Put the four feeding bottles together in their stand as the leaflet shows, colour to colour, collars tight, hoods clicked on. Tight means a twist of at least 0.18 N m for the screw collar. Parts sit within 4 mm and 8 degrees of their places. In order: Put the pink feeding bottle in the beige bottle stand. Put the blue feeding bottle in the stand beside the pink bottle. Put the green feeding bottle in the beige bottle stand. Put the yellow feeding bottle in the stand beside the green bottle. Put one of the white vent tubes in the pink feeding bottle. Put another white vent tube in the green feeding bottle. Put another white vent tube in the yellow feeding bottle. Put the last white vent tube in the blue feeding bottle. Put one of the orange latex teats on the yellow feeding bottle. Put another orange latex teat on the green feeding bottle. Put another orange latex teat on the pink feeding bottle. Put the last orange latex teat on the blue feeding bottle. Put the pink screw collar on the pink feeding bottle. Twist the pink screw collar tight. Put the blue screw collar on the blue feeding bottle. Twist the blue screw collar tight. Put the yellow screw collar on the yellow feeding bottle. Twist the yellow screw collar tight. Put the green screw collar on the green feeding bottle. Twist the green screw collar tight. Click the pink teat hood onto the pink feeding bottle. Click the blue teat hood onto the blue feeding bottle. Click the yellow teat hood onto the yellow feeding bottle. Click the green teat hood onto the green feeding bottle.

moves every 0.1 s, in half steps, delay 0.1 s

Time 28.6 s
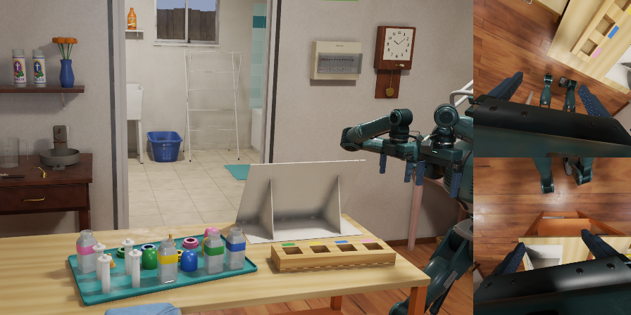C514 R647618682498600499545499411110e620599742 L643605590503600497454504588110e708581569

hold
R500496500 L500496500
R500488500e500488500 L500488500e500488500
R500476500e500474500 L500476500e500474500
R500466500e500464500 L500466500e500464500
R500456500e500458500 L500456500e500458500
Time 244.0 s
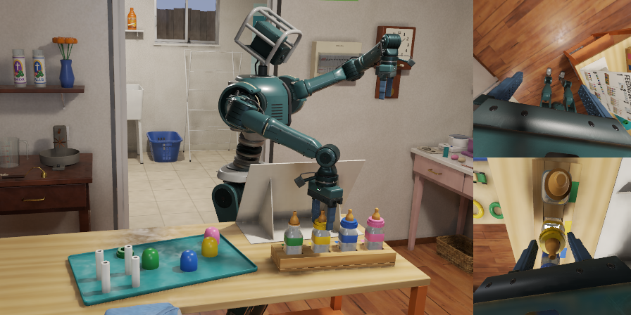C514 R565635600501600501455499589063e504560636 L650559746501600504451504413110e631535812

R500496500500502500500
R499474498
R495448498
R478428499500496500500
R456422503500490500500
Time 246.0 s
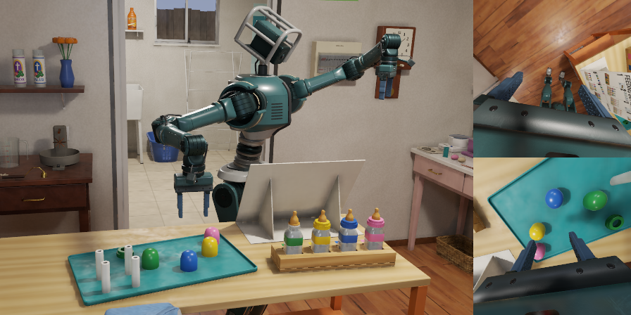C514 R468631601500600502403500474065e440581672 L650559746501600505452504413110e631535812

R366524505500448500500e482498532
R367528502500452500500e490496519
R375534499498458501500e498500505
R392538500499466503500e503502497
R410538502501474502500e507504489
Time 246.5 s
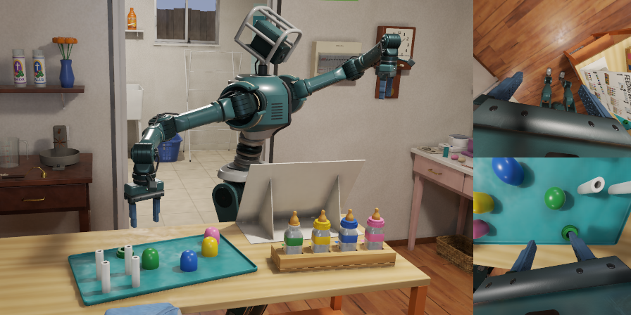C514 R432640603499600501424500436065e436581679 L650559746501600504451504413110e631534812

R439534500500484500500e510508486
R463530498498492501500
R486518496499496503500
hold
hold
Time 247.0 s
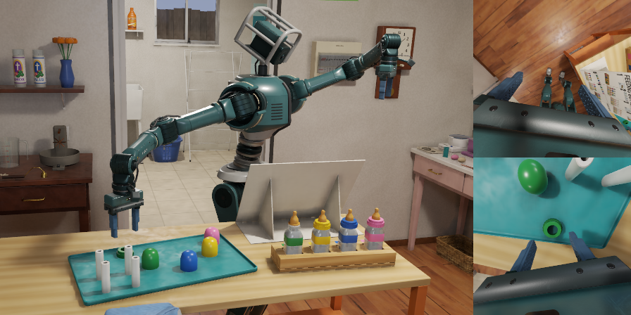C514 R420647603498600501431499428065e438583676 L650559746501600505451504413110e631535812

hold
R500524500500490500500
R499548498500478500500
R497558499500476500500
R496556501500480500500
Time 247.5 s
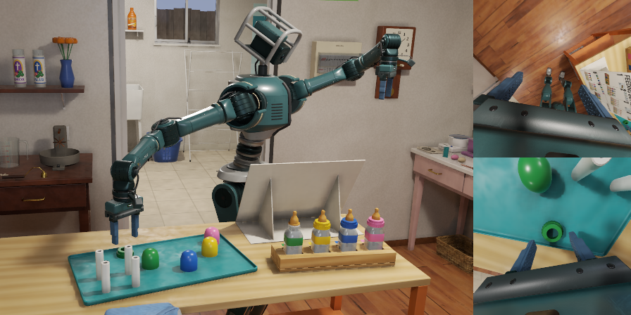C514 R420654604498600501439499421065e439585675 L650559746501600504452504413110e631535812

R498546501
R499534498500496500500
R499518498
hold
hold
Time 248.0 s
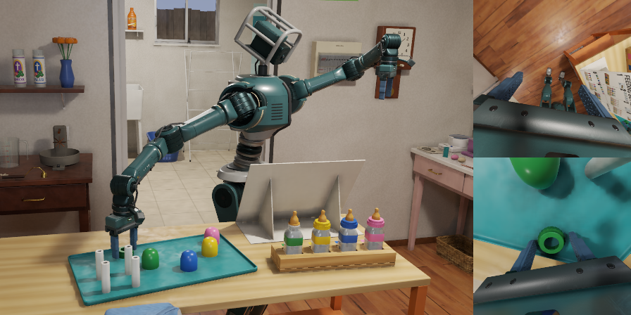C514 R420663604498600501445500416065e443589671 L650559746501600505452504413110e631535812

R500500500500500500476
hold
R500500500
hold
hold
hold
